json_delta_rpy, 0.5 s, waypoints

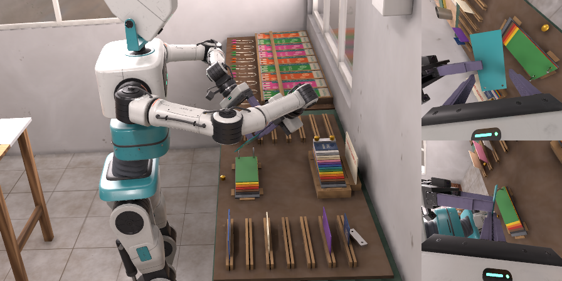R 450 -86 200, -50 50 -71, 50 -50 -71, 2. L 452 -37 188, 50 -50 -71, -50 50 -71, 100. Base. Camera 263 -1727 1039, 1 89 -46, 100 -5 -7

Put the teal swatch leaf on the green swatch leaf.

{"right": {"position": {"x": -0.1, "y": 0.0, "z": 0.2}, "grip": 0.00}, "left": {"position": {"x": 3.7, "y": -4.0, "z": -5.3}, "rotation": {"roll": -0.1, "pitch": 0.0, "yaw": 0.0}, "grip": 0.54}}
